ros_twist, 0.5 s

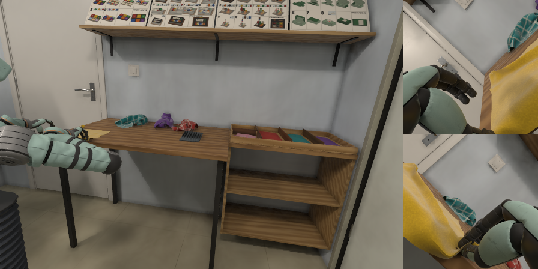R 596 -111 811, 66 0 -75, 75 0 66, 0, tips 8 37 102, 16 41 105, 3 46 105. L 606 104 833, 62 -1 -79, -79 0 -62, 48, tips 12 -9 104, 18 -69 106, 3 -69 105. Base. Camera -320 -871 1158, 95 13 -27, 15 -99 6

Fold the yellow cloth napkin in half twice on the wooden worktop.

right_twist: {linear: {x: 0.000, y: 0.000, z: 0.000}, angular: {x: 0.00, y: 0.00, z: 0.00}}
right_gripper: {position: 0.000}
right_thumb: {thumb_x: 0.000, thumb_y: 0.000, thumb_z: 0.000}
right_index: {index_x: 0.000, index_y: 0.000, index_z: 0.000}
right_middle: {middle_x: 0.000, middle_y: 0.000, middle_z: 0.000}
left_twist: {linear: {x: -0.014, y: -0.007, z: -0.012}, angular: {x: 0.01, y: -0.05, z: 0.00}}
left_gripper: {position: 0.043}
left_thumb: {thumb_x: 0.001, thumb_y: -0.007, thumb_z: 0.000}
left_index: {index_x: 0.000, index_y: 0.004, index_z: 0.000}
left_middle: {middle_x: 0.000, middle_y: 0.003, middle_z: 0.000}
cmd_vel: {linear: {x: 0.000, y: 0.000}, angular: {z: 0.000}}
